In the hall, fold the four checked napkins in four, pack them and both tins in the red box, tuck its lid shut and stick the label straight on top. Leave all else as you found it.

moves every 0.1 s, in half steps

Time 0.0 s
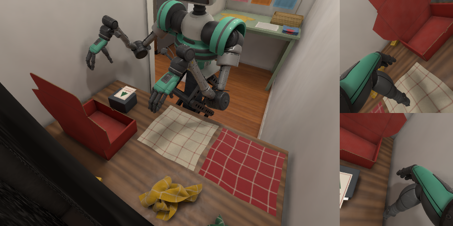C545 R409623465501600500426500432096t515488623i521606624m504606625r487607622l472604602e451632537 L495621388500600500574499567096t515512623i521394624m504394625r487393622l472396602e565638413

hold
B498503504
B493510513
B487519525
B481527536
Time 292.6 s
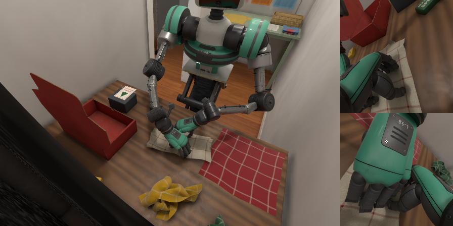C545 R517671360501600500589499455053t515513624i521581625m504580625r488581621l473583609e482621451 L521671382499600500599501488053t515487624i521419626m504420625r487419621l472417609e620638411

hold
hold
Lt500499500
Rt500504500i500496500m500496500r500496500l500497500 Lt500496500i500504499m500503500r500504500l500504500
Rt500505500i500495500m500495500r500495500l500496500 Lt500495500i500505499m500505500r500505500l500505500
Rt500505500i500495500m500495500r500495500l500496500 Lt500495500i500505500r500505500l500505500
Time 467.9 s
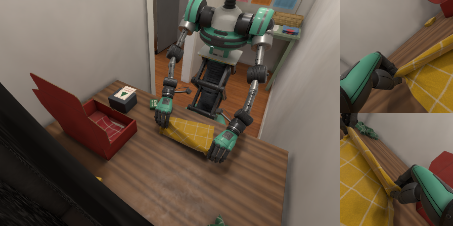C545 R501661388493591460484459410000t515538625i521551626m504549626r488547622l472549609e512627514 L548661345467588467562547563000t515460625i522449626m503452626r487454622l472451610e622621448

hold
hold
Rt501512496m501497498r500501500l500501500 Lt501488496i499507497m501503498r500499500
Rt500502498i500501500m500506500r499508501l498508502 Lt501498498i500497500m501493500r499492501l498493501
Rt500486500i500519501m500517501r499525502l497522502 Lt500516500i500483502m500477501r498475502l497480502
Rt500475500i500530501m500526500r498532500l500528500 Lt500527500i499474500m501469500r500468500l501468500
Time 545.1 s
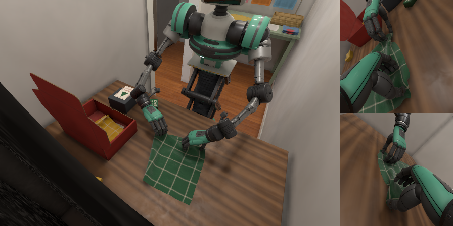C545 R494668387524593471559463428050t515515624i521580625m504580625r487581622l473582609e477633499 L534671365499600500594500465051t515486624i521420626m504420625r487420622l472418609e614627413

R497502502
Rt500496500
Rt500495500
R499500498
R499490498
R500480500
R500474500t500500501
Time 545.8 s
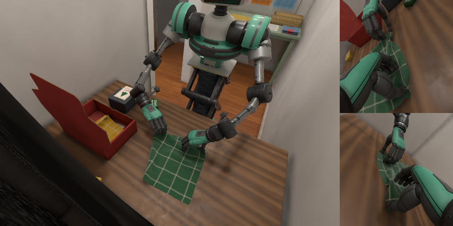C545 R494666387524593471559463428054t515511624i521580625m504580625r487581622l473582609e476633499 L534671365499600500594500465051t515486624i521420626m504420625r487420622l472418609e614627413

R498474501501498502500t500502500
R500482500511496509500t500503500
R503492501520492518500
R503496501525492522500
R503498501525492522500
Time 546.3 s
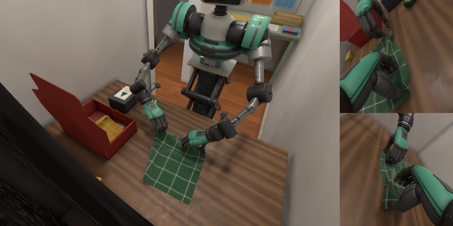C545 R494663388514598483565478428052t515513625i521580625m504580625r487581622l473582609e474628494 L534671365499600500594500465051t515486624i521420626m504420625r487420622l472418609e614627413

R501498502525490522500
R502498503525490522500
R501498502515494514500
hold
hold
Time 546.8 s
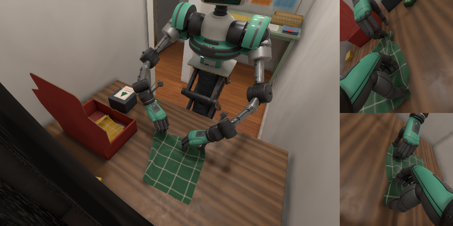C545 R493663389501600499571499430052t515513625i521580625m504580625r487581622l473582609e473622487 L534671365499600500594500465051t515486624i521420626m504420625r487420622l472418609e614627413

R500500500500500500500
R502500496
R506504481500496500500
R511510463500492500500
R513512452500492500500
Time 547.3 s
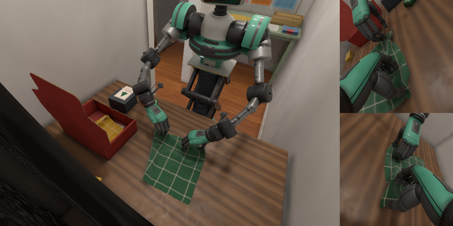C545 R494664385501600499573499432052t515513625i521580625m504580625r487581622l473582609e476621483 L534671365499600500594500465051t515486624i521420626m504420625r487420622l472418609e614627413

R513512455500492500500
R508520473
R503528491
R500526500
R498518501
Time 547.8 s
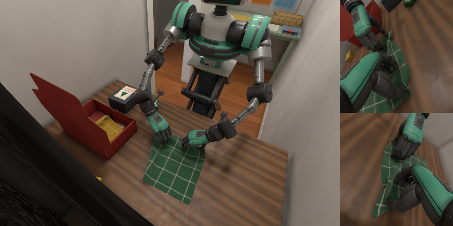C545 R496669379501600500576499435052t515513625i521580625m504580625r487581622l473582609e482618475 L534671365500600500594500465051t515486624i521420626m504420625r487420622l472418609e614627413

R500512500
R499510498
R495508493
R492504488
R490504485
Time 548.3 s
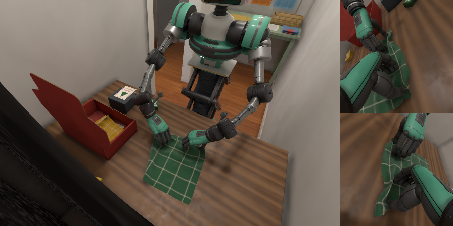C545 R495671378501600499576499434052t516513625i521580625m504580625r487581622l473582609e483618474 L534671365499600500594500465051t515486624i521420626m504420625r487420622l472418609e614627413

R489504484t499501500
R487504485
R490504485t498501500
R487504485
R490504485
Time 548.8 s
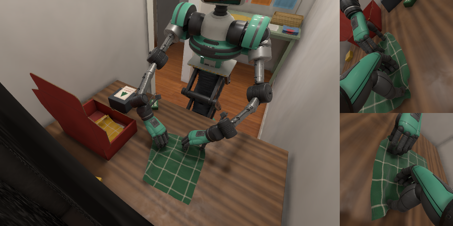C545 R493671374501600500575499434051t516514624i521580625m504580625r487581622l473582609e487612468 L534671365499600500594500465051t515486624i521420626m504420625r487420622l472418609e614627413

hold
R498504497 Lt501500501
hold
hold
R498490501
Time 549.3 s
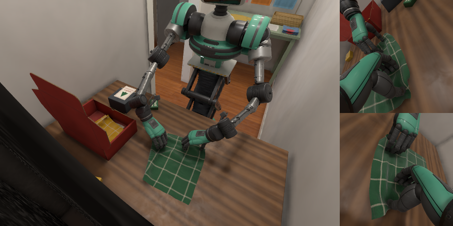C545 R492671373501600499575499434051t515514624i521580625m504580625r487581622l473582609e488611467 L534671365499600500594500465051t515486625i521420626m504420625r487420622l472418609e614627413

R498476501t498500499 Lt501500500
R499468498t499500500
R501468502500498500500t501499500
R501476516500490500500 Lt500500499
R502488530500484500500t501500500
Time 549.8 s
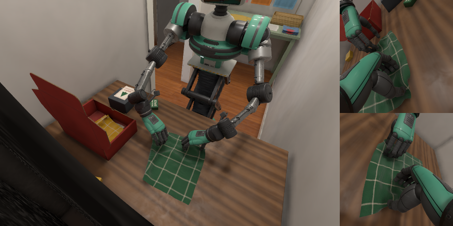C545 R492664374500600499577499437051t515514624i521580625m504580625r487581622l473582609e484611469 L534671365500600500594500465051t515486625i521420626m504420625r487420622l472418609e614627413

R503496539500482500500
R502496538500482500500
R501498523
R501498509502496499500
hold
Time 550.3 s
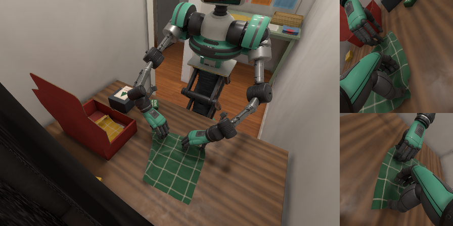C545 R492663381500600499584499446051t515514624i521580625m504580625r487581622l473582609e480615474 L534671365499600500594500465051t515487624i521420626m504420625r487420622l472418609e614627413

hold
R505506511500508500500e485512520 L501486502
R510514522500514500500 L500472500t500499501
R509518520500512500500 L498474489
R506514508 L495488479
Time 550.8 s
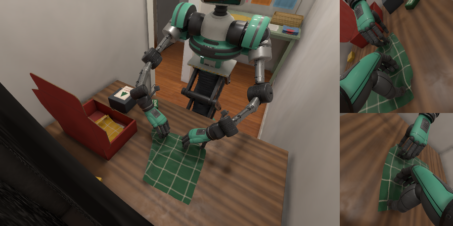C545 R494666384500600499580499440051t515514624i521580625m504580625r487581622l473582609e478619479 L534668365499600500594500465051t515486625i521420626m504420625r487420622l472418609e614626412

R503514501 L495498472t500501500
R502516499 L495502475t500501500
R500514500 L497504485
R498510501 L499508496
R500508500 L500512500
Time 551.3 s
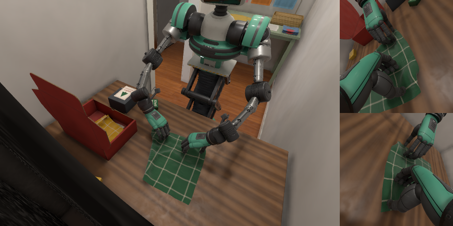C545 R494669385500600499580499440051t515514624i521580625m504580625r487581622l473582609e478620480 L533669360499600500594501465051t515486625i521420626m504420625r487420622l472418609e610623410

R500508500 L500514500
R500510500 L500514500
R500510500 L500512500
L497508495
L495502489
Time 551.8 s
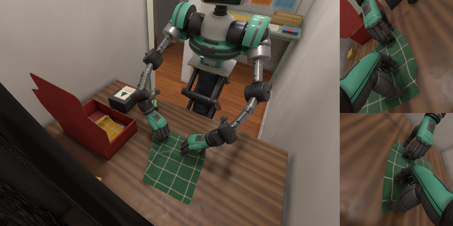C545 R494671384500600499580499440051t515514624i521580625m504580625r487581622l473582609e479620479 L533671359499600500594501465052t515487625i521420626m504420625r487420622l472418609e609623410

L494502487
L493502486t499499499
L493502486
L493502486
R498504501 L494502487
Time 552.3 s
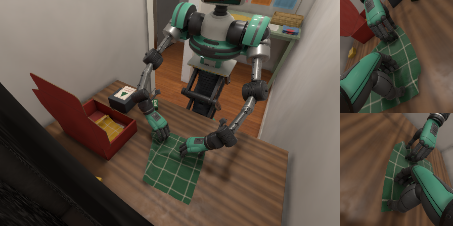C545 R494671384500600499580500440051t515514624i521580625m504580625r487581622l473582609e479620479 L531672356499600500594501465051t515486624i521420626m504420625r487420622l472418609e604620409

L494502487
L493502486
L493502486
L496502491t500501501
Rt501500501
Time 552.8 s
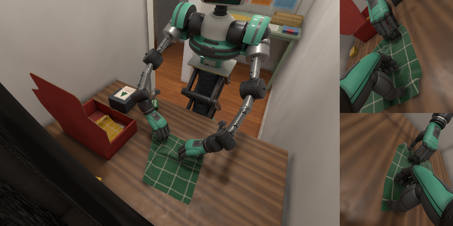C545 R494671384500600499580500440051t515514624i521580625m504580625r487581622l473582609e479620479 L530672353499600500594501465051t515486624i521420626m504420625r487420622l472418609e600617407

hold
hold
hold
L494502495t500501500
L487502492
L482502491
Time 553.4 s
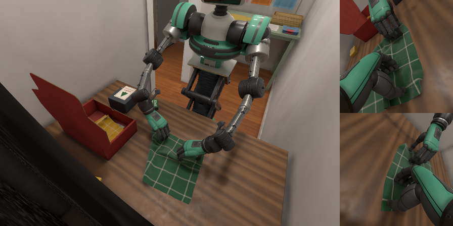C545 R494671384500600499580500440051t515514625i521580625m504580625r487581622l473582609e479620479 L528671352500600500594500465052t516487625i521420626m504420625r487420622l472418609e598615407

Rt501500499 L482502491
L482502491
L484502491
L489502495
Lt499498499
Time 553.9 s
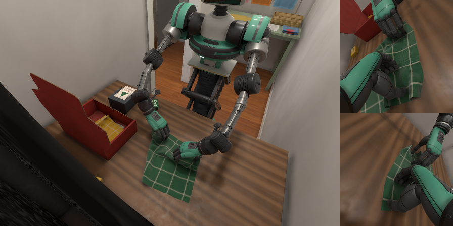C545 R494671384500600499580500440051t515514624i521580625m504580625r487581622l473582609e479620479 L525671350500600500594500465053t515488625i521420626m504420625r487420622l472418609e590609406

hold
hold
Rt500500501
hold
Lt500501501
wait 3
L502486499
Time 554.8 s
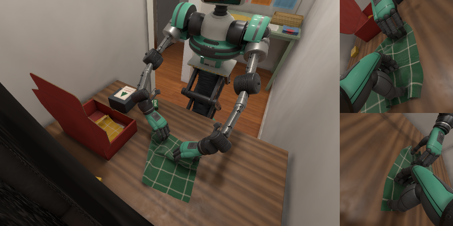C545 R494671384500600499580500440051t515514625i521580625m504580625r487581622l473582609e479620479 L524671350499600500594500465051t515486625i521420626m504420625r487420622l472418609e590609406

L502470499
L499460498
L499462503
L508474509
L517488518
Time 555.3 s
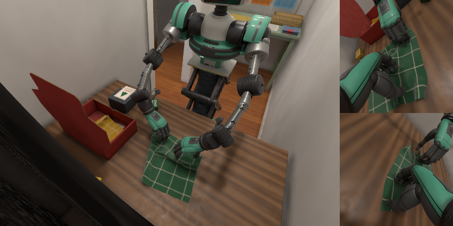C545 R494671384500600499580500440051t515514625i521580625m504580625r487581622l473582609e479620479 L525663350499600500594500465051t515486625i521420626m504420625r487420622l472418609e595611406

L519494521
L519494521
Rt500500499 L520496522
L519496521
L511498512
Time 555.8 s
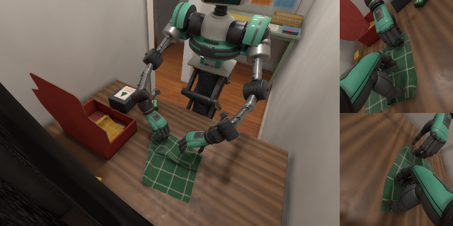C545 R494671384500600499580500440051t515514624i521580625m504580625r487581622l473582609e479620479 L530662356499600500594500465051t515486625i521420626m504420625r487420622l472418609e606619408

hold
hold
L498500501
hold
Rt500500501 L506504508500502500500
L512514521500506500500
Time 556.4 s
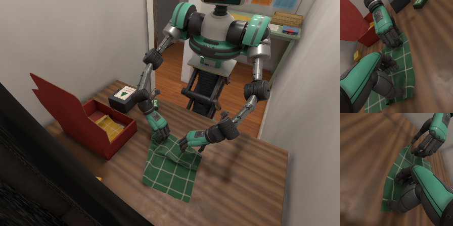C545 R494671384500600499580499440051t515514624i521579625m504580625r487581622l473582609e479620479 L531662357499600500594501465051t515486625i521420626m504420625r487420622l472418609e607620408

L512520521500508500500
L506518508
L499516498
L497514495
L497512495
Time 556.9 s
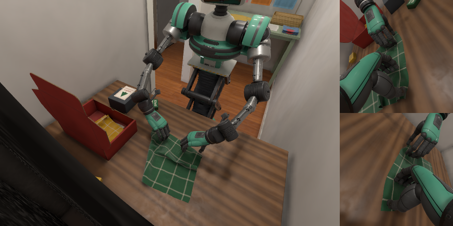C545 R494671384500600499580500440051t515514625i521579625m504580625r487581622l473582609e479620479 L532667360499600500592501461051t515486625i521420626m504420625r487420622l472418609e608622409

L495510493
L495512493
L494510492
L494510492
L494510492
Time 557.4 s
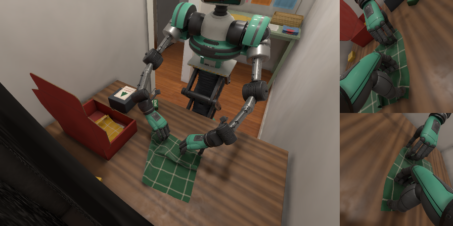C545 R494671384500600499580500440051t515514625i521579625m504580625r487581622l473582609e479620479 L531670358499600500592501461051t515486625i521420626m504420625r487420622l472418609e605621409

L495510493
L495510493
L497508495
L498504497
hold
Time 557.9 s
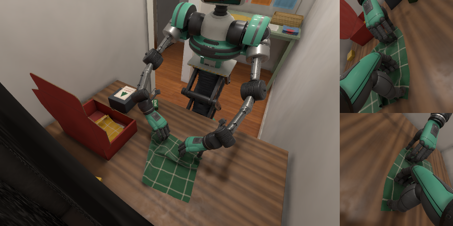C545 R494671384500600499580500440051t515514625i521579625m504580625r487581622l473582609e479620479 L530671356499600500592501461051t515487625i521420626m504420625r487420622l472418609e603620409

hold
R505504497t500505500i500495500m500496501r500495500l500496500 L496504501t500495500i500505500m500505500r500505500l500506500
R508504494 L489504502
R512504492i500495500m500495500r500495500l500496500 L486504505i500505500m500505500r500505500l500505500
R512504492t500505500i500495500m500494500r500495500l500496500 L487504506t500495500i500506500m500505500r500506500l500505500
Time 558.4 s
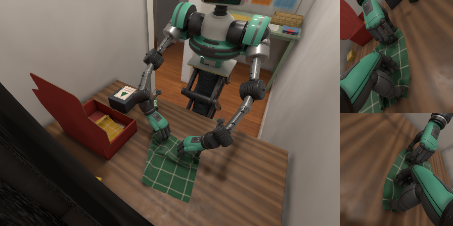C545 R496671383500600499580500440043t515516625i521574625m504575625r487575622l473578609e480620478 L528671357500600500592500461043t515484625i521426626m504426625r488425622l472424609e601619409

R512504492i500495500m500494500r500495500l500496500 L487504506t500495500i500506500m500505500l500506500
R512504492t501505500i500495500m500495500r500495500l500496500 L487504506t500495500i500506500m500505500r500506500l500505500
R510504490t501505500i500495500m500494500r500495500l500496500 L487504506t500494500i500506500m500505500r500506500l500505500
R510504490t501506500i500495500m500495500r500495500l500496500 L487504506t501493500i500506500m500505500r500506500l500505500
R512504492t500506500i500495500m500494500r500494500l500496500 L486504505t501493500i500506500m500505500r500506500l500505500
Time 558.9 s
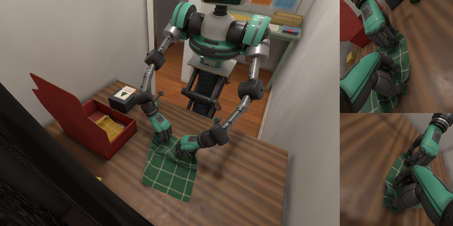C545 R498671381500600499580500440029t515521625i521566625m504566626r487567622l472571609e482619476 L525671358499600499592500461028t515478625i521436626m504434625r488435622l472433609e600619409

R512504492t500506500i500495500m500494500r500495500l500495500 L489504505t501492499i500506500m500505500r500506500l500505500
Rt500507500i500495500m500494500r500494500l500495500 L493504505t500492499i500506500m500505500r500506500l500505500
Rt500507500i500495500m500494500r500494500l500495500 L497504502t500493500i500506500m500505500r500506500l500505500
Rt500507500i500495500m500494500r500494500l500494500 Lt500495500i500506500m500505500r500506500l500505500
Rt500508500i500495500m500494500r500494500l500494500 Lt500495500i500506500m500505500r500506500l500505500
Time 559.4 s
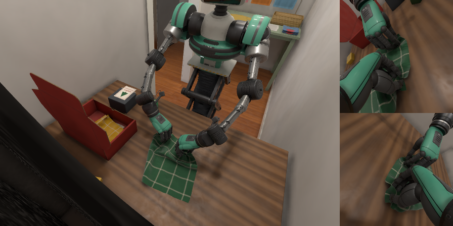C545 R499671380500600499580500440013t515529625i521558626m504556626r487557622l472563610e483619475 L524671359499600500592501461010t515468625i521445626m504442625r487444622l472441609e598619409

Rt500508499i500495500m500494499r500494500l500494500 Lt500494500i500507499m500505500r500506499l500505500
Rt501508499i500494500m500494499r500494500l500494500 Lt500494500i500507499m500505500r500506499l501505500
Rt501507500i500494500m500494500r500494500l500494500 Lt500494500i500506499m500506500r500506500l501505500
Rt501506500i500493499m500495500r500494499l500494500 Lt500493500m500506500l500505500
Rt501505499i500496499m501499500l501493500 Lt500492499m500506499l500505500
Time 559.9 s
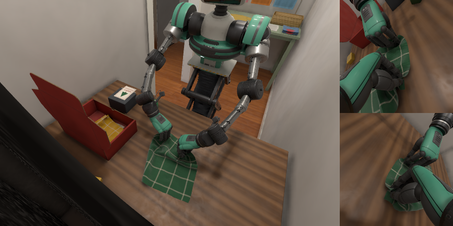C545 R500671380500600499580499440000t514535626i521551626m503549626r487548622l472553610e483619475 L524671359499600500592501461000t515464626i521450625m504449626r487453622l472449609e599619409

R500506500t501511497i499493498m501497499 Lt500492498m500502499l500503500
Rt502516495i499491497m501495498 Lt501487496i499506498m501503498
Lt501484494i499508497m501504497
Lt501484495
R500504500 L500502500m500504498
R501498502 L501496502
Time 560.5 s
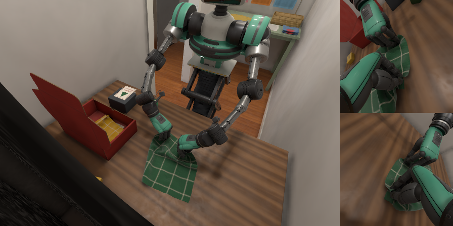C545 R500671380500600499580499440000t514535626i522550626m504549626r487547621l473549610e483619475 L524671359499600500592501461000t515463626i521450625m504450626r487453622l472451609e599619409

R499492503 L501490502
R499486503 L502484503
R501482502 L501480504
R501480502 L502482503
R501480502 L502480503
